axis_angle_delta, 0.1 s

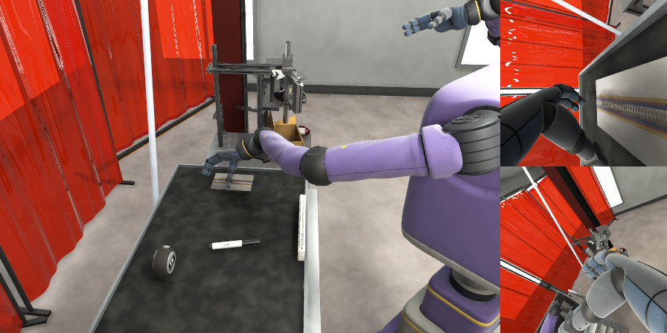R 371 -51 473, 30 90 -31, 86 -39 -32, 83, tips 17 -11 104, 26 92 107, 7 92 107. L 653 460 43, -7 67 -74, -98 -19 -7, 83, tips 17 9 105, 26 -89 106, 7 -89 106. Camera -213 979 741, 67 -50 -55, -61 -79 -2

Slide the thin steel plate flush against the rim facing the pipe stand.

left position: -0.2 0.2 -1.2; rotation: 0.01 0.04 -1.00 0.3; gripper: 8.2; thumb: 0.0 0.0 0.1; index: 0.0 0.0 0.0; middle: 0.0 0.0 0.0
